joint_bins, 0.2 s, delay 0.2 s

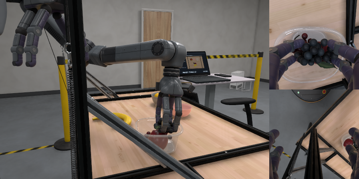R joints 56 25 -64 127 70 -115 0, 452 31 348, 0 0 -100, 0 100 0, 151, tips 22 -87 176, 22 87 176, -22 87 176, -22 -87 176. L joints 24 29 -21 81 45 -94 134, 657 333 89, -1 -17 -98, 50 -86 15, 49, tips 22 37 176, 22 -30 176, -22 -53 176, -22 52 176. Torso joints 757. Camera 858 -335 374, -44 87 -22, 90 44 -1

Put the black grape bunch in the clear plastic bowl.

128 128 128 128 128 128 128 255 128 128 128 128 128 128 128 128 128 128 128 128 128 128 128 128 128 128 128 57 128 132 128 128 123 129 128 124 128 128 134 128 128
